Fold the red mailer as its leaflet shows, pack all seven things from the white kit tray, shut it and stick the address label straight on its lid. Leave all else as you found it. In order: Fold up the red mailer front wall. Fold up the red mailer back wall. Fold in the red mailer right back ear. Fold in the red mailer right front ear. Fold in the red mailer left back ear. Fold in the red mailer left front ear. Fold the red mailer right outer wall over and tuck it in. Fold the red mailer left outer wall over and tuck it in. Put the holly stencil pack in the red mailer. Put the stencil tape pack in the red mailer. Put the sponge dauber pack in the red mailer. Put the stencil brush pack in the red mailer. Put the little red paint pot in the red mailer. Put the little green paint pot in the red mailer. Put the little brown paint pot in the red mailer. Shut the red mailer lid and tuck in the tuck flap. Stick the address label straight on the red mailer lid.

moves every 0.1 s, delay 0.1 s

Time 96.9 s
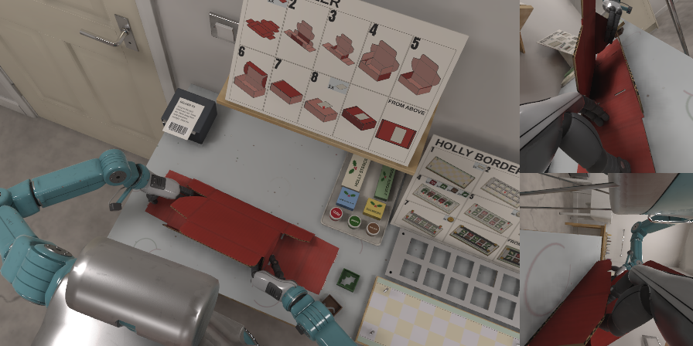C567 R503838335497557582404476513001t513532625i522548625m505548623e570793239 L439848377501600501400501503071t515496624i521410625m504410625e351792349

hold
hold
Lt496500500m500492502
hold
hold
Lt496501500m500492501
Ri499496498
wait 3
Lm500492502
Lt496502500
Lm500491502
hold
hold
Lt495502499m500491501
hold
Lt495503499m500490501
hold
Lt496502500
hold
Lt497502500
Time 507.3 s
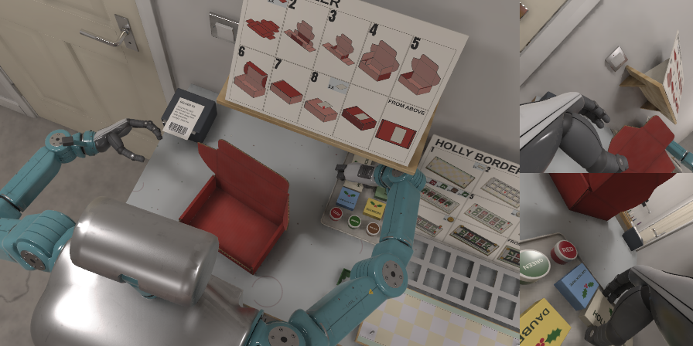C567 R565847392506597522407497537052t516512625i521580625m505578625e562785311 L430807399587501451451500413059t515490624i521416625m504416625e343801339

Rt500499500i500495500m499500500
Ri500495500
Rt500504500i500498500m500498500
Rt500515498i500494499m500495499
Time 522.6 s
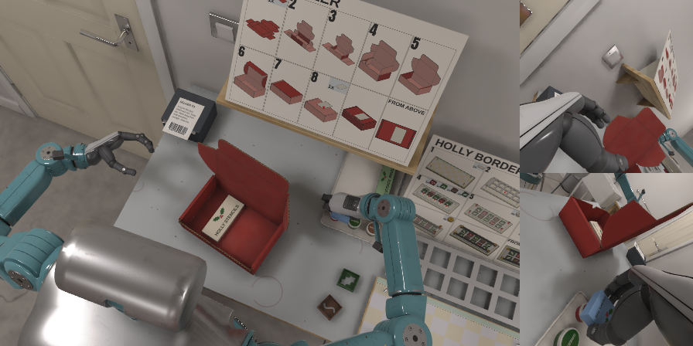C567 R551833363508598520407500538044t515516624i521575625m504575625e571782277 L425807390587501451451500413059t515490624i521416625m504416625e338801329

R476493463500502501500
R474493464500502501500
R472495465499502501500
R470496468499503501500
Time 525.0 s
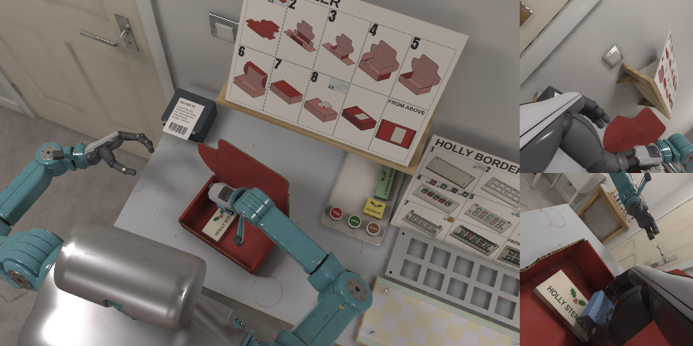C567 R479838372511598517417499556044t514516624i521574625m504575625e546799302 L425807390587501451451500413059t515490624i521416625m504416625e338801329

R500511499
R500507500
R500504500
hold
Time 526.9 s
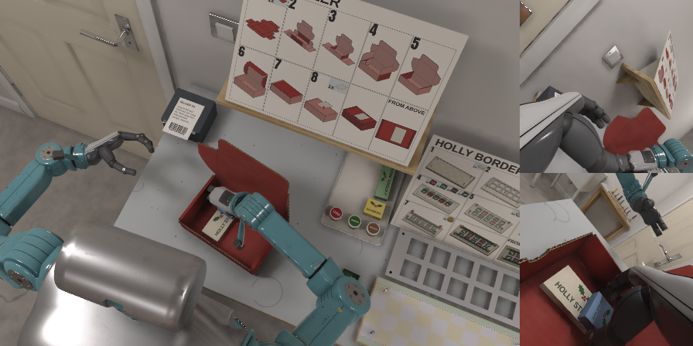C567 R479840371511598518417499556062t515508624i521586625m504585625e546800301 L425807390587501451451500413059t515490624i521416625m504416625e338801329

R513478461502497499500
R522489465502497499500
R530497471501497499500
R537500473501498499500
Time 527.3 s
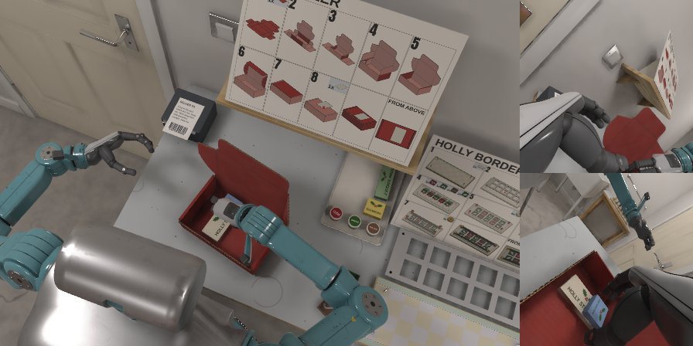C567 R484829359512597521415499553062t515508624i521586625m504585625e555797294 L425807390587501451451500413059t515490624i521416625m504416625e338801329

R542500473501498499500
R545501473501497499500
R546501473501497499500
R547501474501498499500
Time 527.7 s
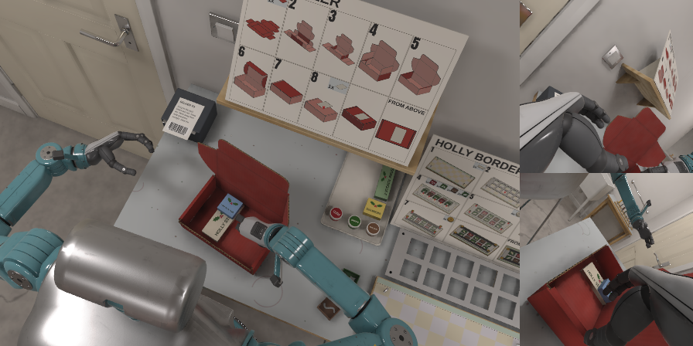C567 R501829347512596524413499550062t515508624i521586625m504585625e567790275 L425807390587501451451500413059t515490624i521416625m504416625e338801329

R546500475501498499500
R544500477501498499500
R540501480501498499500
R537501484501497499500
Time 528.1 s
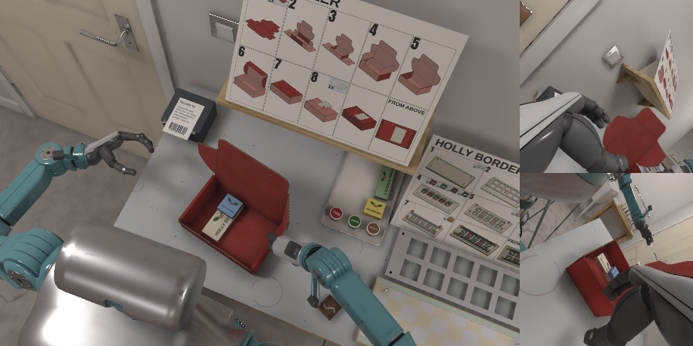C567 R521829337513596526412499547062t515508624i521586625m504585625e574777255 L425807390587501451451500413059t515490624i521416625m504416625e338801329

R537501492501497499500
R540502502502497499500
R543503512502497499500
R545504522502497499500
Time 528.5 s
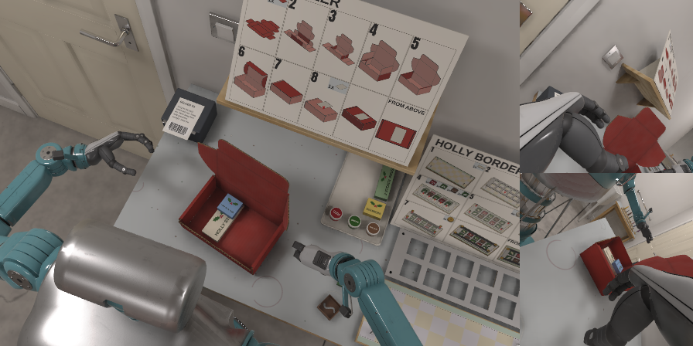C567 R537830333512595529410499543062t515508624i521586625m504585625e575768246 L425807390587501451451500413059t515490624i521416625m504416625e338801329

R545505529502497499500
R544506534502497498500e500515529
R541507537
R537507537501498498500
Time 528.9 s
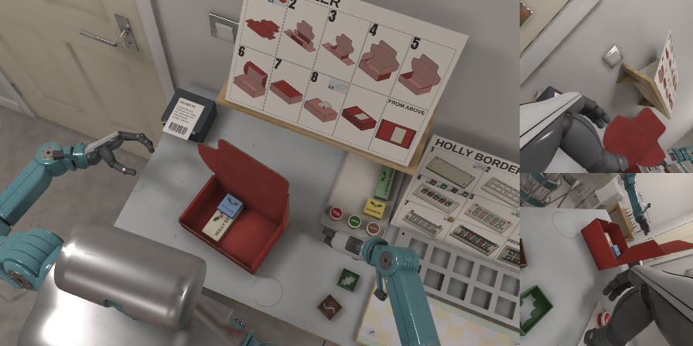C567 R556832345512594532408498539062t515508624i521586625m504585625e576773253 L425807390587501451451500413059t515490624i521416625m504416625e338801329

R533508537
R530510538
R526517536
R520525532
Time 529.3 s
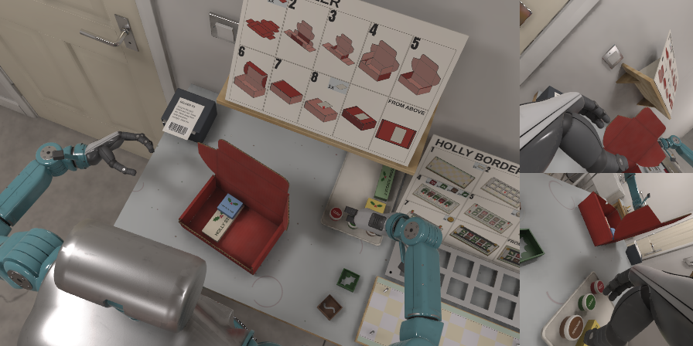C567 R570835361512593533407499537062t515508624i521586625m504585625e573780271 L425807390587501451451500413059t515490624i521416625m504416625e338801329

R513523522
R505513510
hold
hold
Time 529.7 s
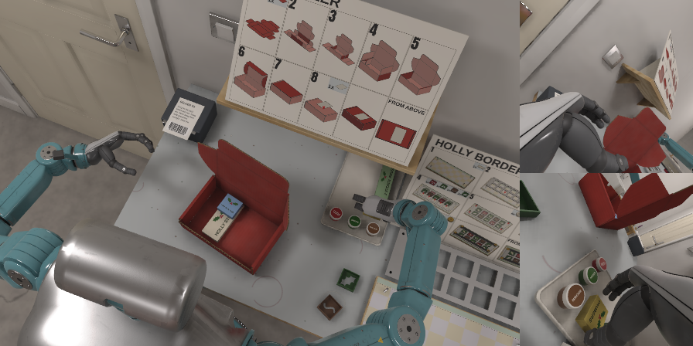C567 R576843370512593533407499537062t515508624i521586625m504585625e568784284 L425807390587501451451500413059t515490624i521416625m504416625e338801329

hold
R500505502
R500509503
R500509503
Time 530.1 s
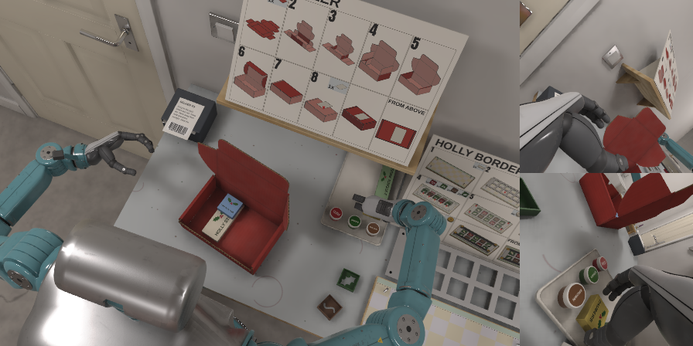C567 R576844370513593533407499537062t515508624i521586625m504585625e568784285 L425807390587501451451500413059t515490624i521416625m504416625e338801329

R500506502
R501503500
hold
hold
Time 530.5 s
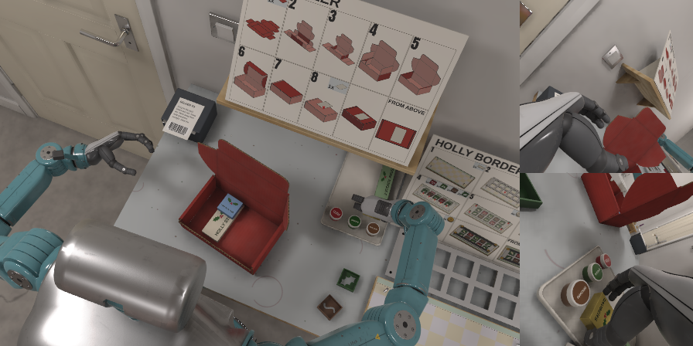C567 R576847371513593533407499537062t515508624i521586625m504585625e566785286 L425807390587501451451500413059t515490624i521416625m504416625e338801329

hold
Rt500504500i500497500m500497500
Rt500506500i500495500m500495500
Ri500495500
Rt500505500i500495500m500495500
Rt500504500i500495500m500495500
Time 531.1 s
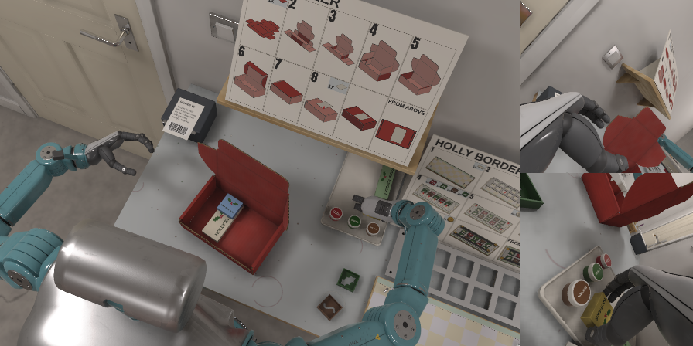C567 R576847371513593533407500537053t515513624i521581625m504581625e566785286 L425807390587501451451500413059t515490624i521416625m504416625e338801329

Rt500504500i500495500m500495500
Rt500499500i500495500m500499500
Rt500504500i500498500
Rt501512498i500495499m500498499
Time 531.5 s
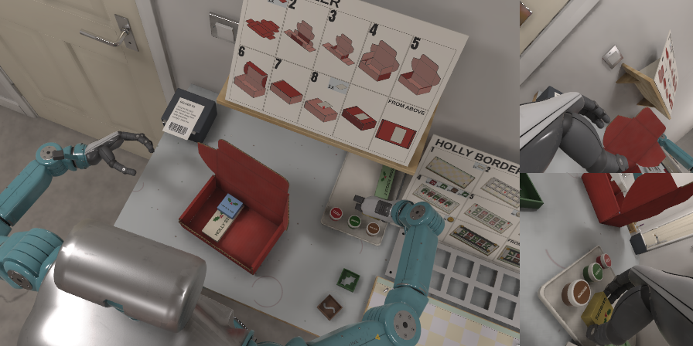C567 R576847371513593533407500537047t515514624i521577625m504577625e566785286 L425807390587501451451500413059t515490624i521416625m504416625e338801329

Rt501520497i500490499m500495499
Rt501520497i500488498m500494499
Rt501520497i500486498m500492499
Rm500491498
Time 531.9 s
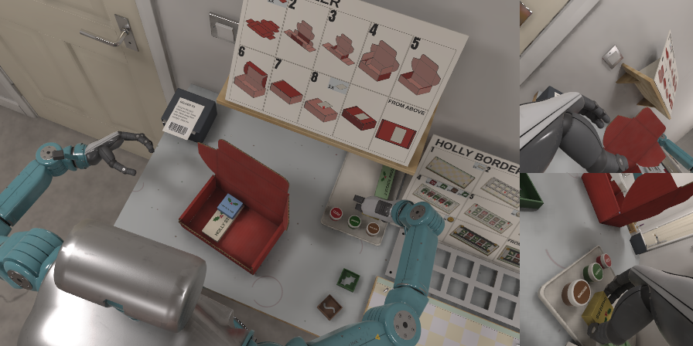C567 R576847371513593533407500537044t515517624i521577626m504577625e566785286 L425807390587501451451500413059t515490624i521416625m504416625e338801329

Rt502519496i499486497
Rt502520496
hold
R499498500
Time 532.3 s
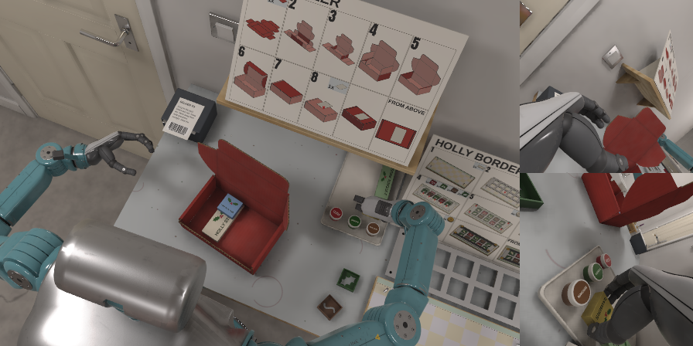C567 R576847371513593533407500537044t515517624i521576625m504576625e566785286 L425807390587501451451500413059t515490624i521416625m504416625e338801329

R498494500
R498487499e507492494
R498479498
R492476493
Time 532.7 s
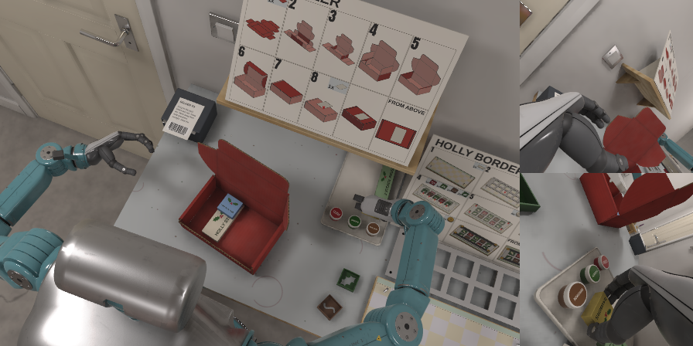C567 R576844371513593533407500537044t515517624i521576625m504576625e568784285 L425807390587501451451500413059t515490624i521416625m504416625e338801329

R479478484
R468483477
R462486472
R461489471500500501500
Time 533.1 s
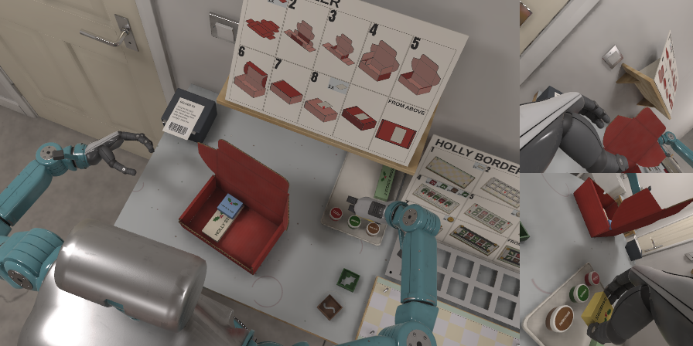C567 R568835365514593533407500538044t515517624i521576625m504576625e572780274 L425807390587501451451500413059t515490624i521416625m504416625e338801329

R463491472500501501500
R465493473
R465494473500501501500
R465495474500502501500e503487478
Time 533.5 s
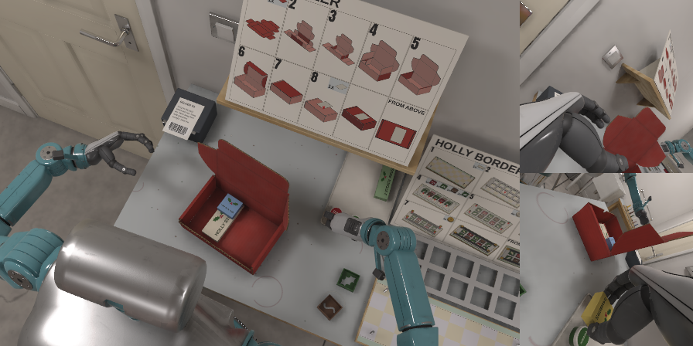C567 R552831353514593533408500539044t515517624i521576625m504576625e575776260 L425807390587501451451500413059t515490624i521416625m504416625e338801329

R464495474
R464496474500502500500
R462497474500503500500
R462497478500504501500
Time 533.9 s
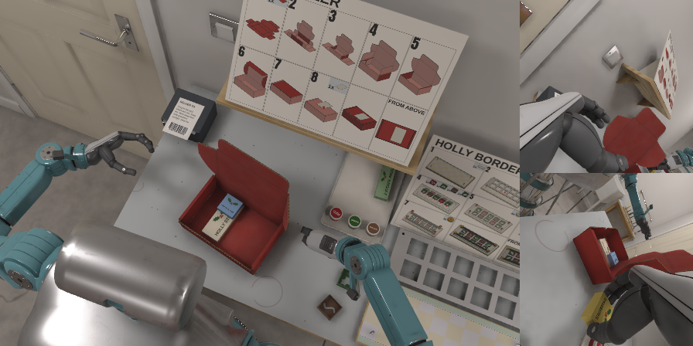C567 R537829342515593533409500542044t515517624i521575625m504576625e576771252 L425807390587501451451500413059t515490624i521416625m504416625e338801329

R463497484500504501500
R464498494499504501500
R464498505499504501500
R462498513500503500500
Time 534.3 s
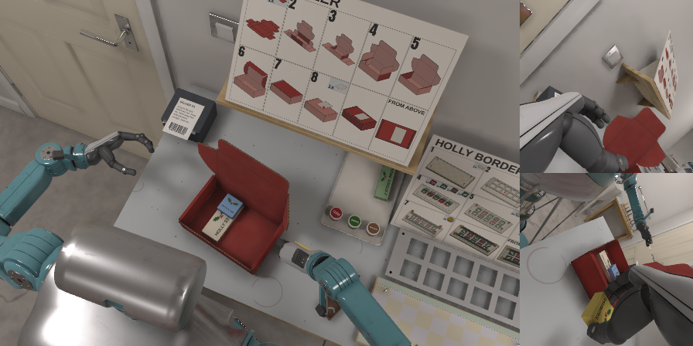C567 R522828335516593532412500547044t515517624i521575625m504576625e575773251 L425807390587501451451500413059t515490624i521416625m504416625e338801329

R458499516500503500500
R455500516500503500500
R455501516500503500500
R455501516500503500500
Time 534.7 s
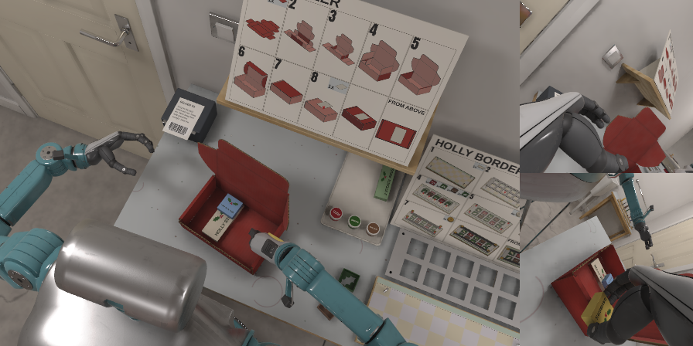C567 R504827341518593531414500551044t515517624i521575625m504576625e570787267 L425807390587501451451500413059t515490624i521416625m504416625e338801329

R455501518t500521496m500493499
R454502522500501500500
R454504526500502500500
R460506527
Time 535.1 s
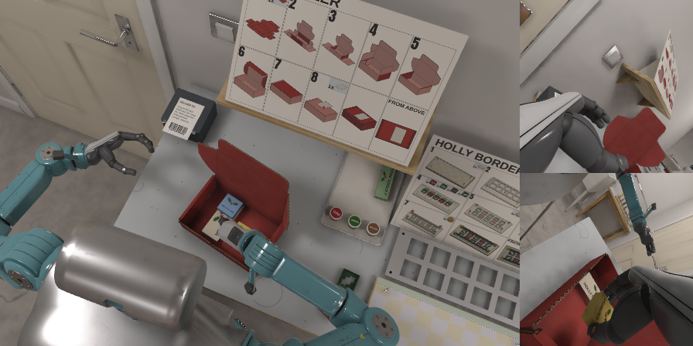C567 R485828349519593530416500554044t515517624i521575625m504576625e557800286 L425807390587501451451500413059t515490624i521416625m504416625e338801329

R469507523501501500500
R481515517
R492529510
R499533505
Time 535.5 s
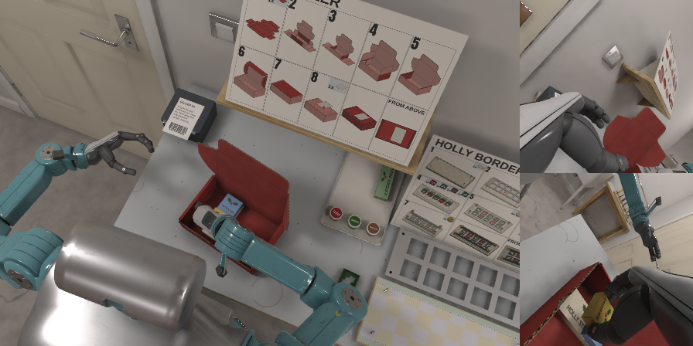C567 R472832358520593530417500556044t514517624i521575625m504576625e543805298 L425807390587501451451500413059t515490624i521416625m504416625e338801329

R502525500e501505491
R502515499
R501510499
R500506500
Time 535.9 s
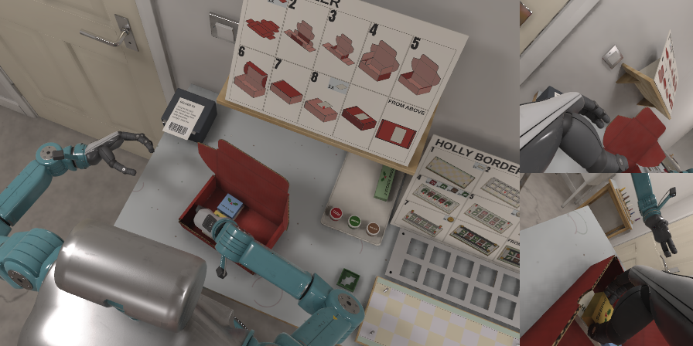C567 R472843359520593530417500555044t514517624i521575625m504576625e543808295 L425807390587501451451500413059t515490624i521416625m504416625e338801329

hold
Rt503520496i500488498
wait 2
R500503500499501500500t501511498i500494499m500496499
Rt499500500i499500500m500500501
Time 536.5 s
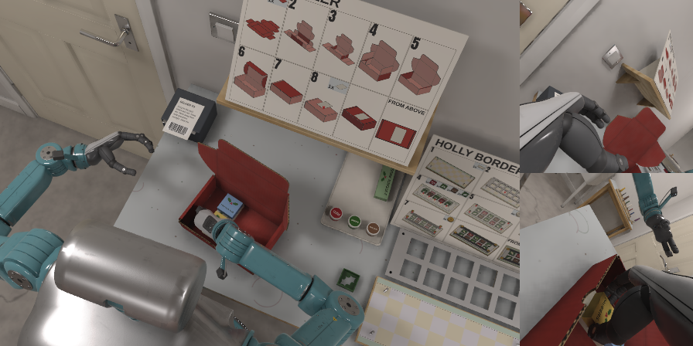C567 R471843359520593531417499555044t514517624i521575625m504576625e543808294 L425807390587501451451500413059t515490624i521416625m504416625e338801329

Rt500499500i500501500m500501500
Rt500499500i500502500m500502500
Rt501499500i500502500m500502499
Rt501498500i500503500m500503500
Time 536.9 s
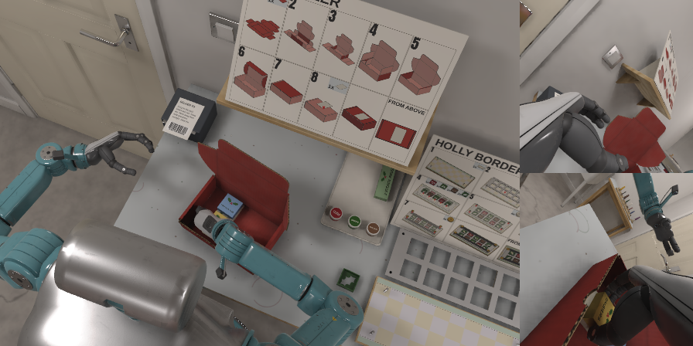C567 R471844359520593530417500556049t513514624i520577625m504578625e542808294 L425807390587501451451500413059t515490624i521416625m504416625e338801329

Rt501493500i500508500m500508500
Rt501494500i501507500m500507500
Rt501496500
hold
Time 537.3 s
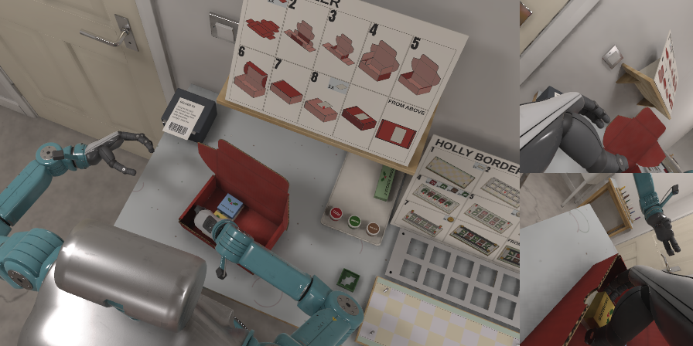C567 R471844359520593530417500556061t514508624i521585625m504585625e542808294 L425807390587501451451500413059t515490624i521416625m504416625e338801329

R500496500
R500490500
R500483500
R500479499
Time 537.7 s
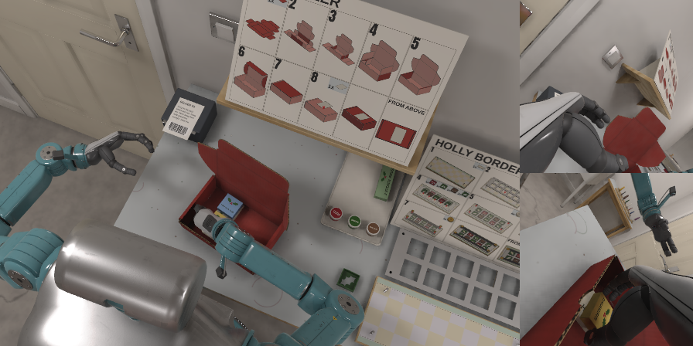C567 R472841359520593530417500556062t515508624i521585625m504586625e543808295 L425807390587501451451500413059t515490624i521416625m504416625e338801329

R500482499
hold
hold
R500500500
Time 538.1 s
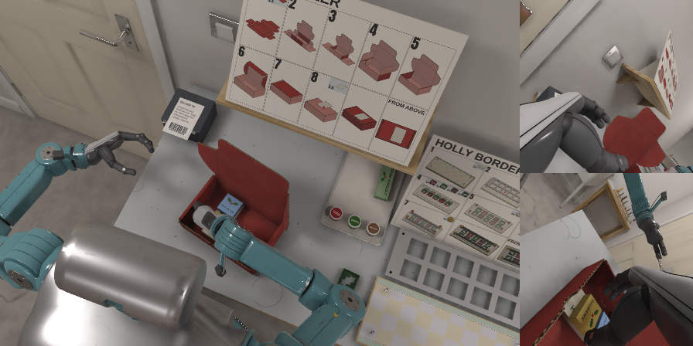C567 R472836359520593530417500556062t515508624i521585625m504586625e543806297 L425807390587501451451500413059t515490624i521416625m504416625e338801329

hold
R502498499t500498500i500502500m500502500
R514490494t500492500i500508500m500508500
R527482489t500487500i500513500m500513500
R535484485501499499500
R538491484
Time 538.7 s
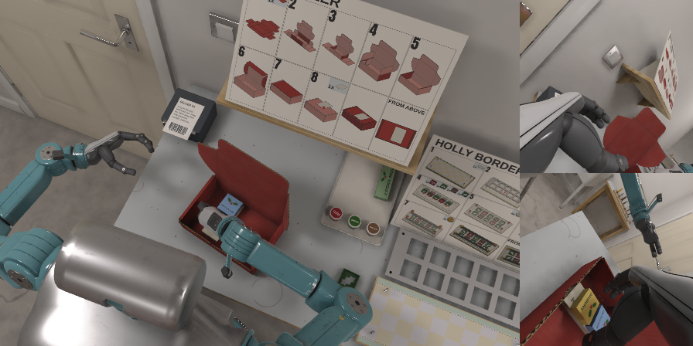C567 R477832357520593530417499556077t515501625i521593625m504593625e548803294 L425807390587501451451500413059t515490624i521416625m504416625e338801329

R541497482500499500500
R543499480499498500500
R545500479
R545501479500498500500
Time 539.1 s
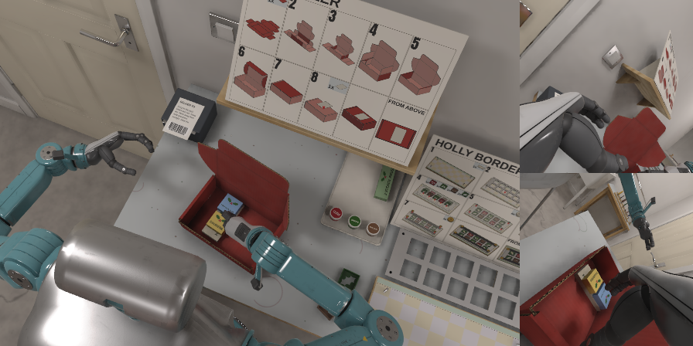C567 R494829349519593531416500554089t515494624i521598625m504599625e562796280 L425807390587501451451500413059t515490624i521416625m504416625e338801329

R545501479
R544500480499499500500
R542501482499498500500
R539501484
